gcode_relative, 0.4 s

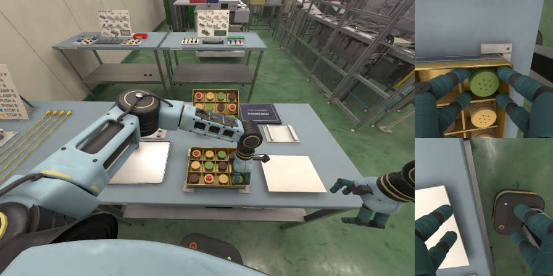R 347 -363 972, 0 0 -100, -100 -8 0, 70, tips 19 -43 131, 19 43 131, -19 43 131, -19 -43 131. L 389 -42 898, -17 -4 -98, -96 -23 18, 31, tips 19 23 131, 19 -24 131, -19 -24 131, -19 23 131. Base. Head 15 50. Camera 129 18 1427, 62 17 -77, 26 -97 0

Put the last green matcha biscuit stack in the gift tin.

T1 G91 G1 X-0.4 Y-0.4 Z0.0 A0.0 B0.0 C0.0 S69.3
T2 G91 G1 X4.3 Y39.4 Z28.7 A0.2 B-0.8 C0.0 S33.9
T2 M100 (thumb) -0.1 -2.1 -0.2
T2 M100 (index) 0.0 2.1 -0.2
T2 M100 (middle) 0.0 0.9 -0.3
T2 M100 (ring) 0.0 -1.9 0.3
M100 (base) -0.3 0.0 0.0
